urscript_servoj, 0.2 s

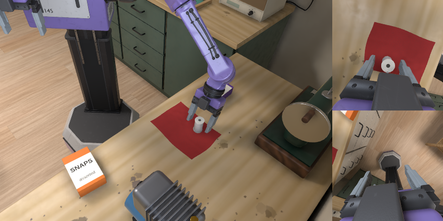R joints 148 15 62 92 113 102 -152, 419 -12 322, 0 0 -100, 0 -100 0, 94. L joints 127 26 -32 76 58 -60 -90, 525 538 43, 26 -22 -94, -65 -76 0, 70. Torso joints 749. Camera 1099 400 763, -66 2 -75, -2 100 4
servoj([2.5749, 0.2538, 1.0770, 1.6074, 1.9774, 1.7751, -2.6473]) # right
rq_move(0) # right
servoj([2.2214, 0.4452, -0.5610, 1.3340, 1.0131, -1.0496, -1.5760]) # left
rq_move(66) # left
set_torso([0.749])

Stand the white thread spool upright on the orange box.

servoj([2.2240, 0.4439, -0.5616, 1.3394, 1.0130, -1.0468, -1.5788]) # left
rq_move(175) # left
